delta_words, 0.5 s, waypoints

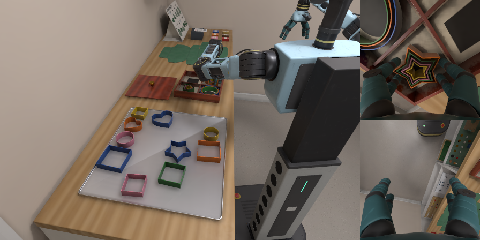R 639 428 1282, 0 100 0, -100 0 -9, 112, tips 19 -66 131, 19 66 131, -19 66 131, -19 -66 131. L 202 698 1275, 0 100 0, -58 0 82, 72, tips 18 44 131, 19 -45 131, -19 -45 131, -19 43 131. Base. Camera 1589, 0 63 78, 100 0 0

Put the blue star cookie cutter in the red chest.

R right 0 tipaway 0 L up 21 close 1t500501500i500501500m500501500r500501500 B500500500
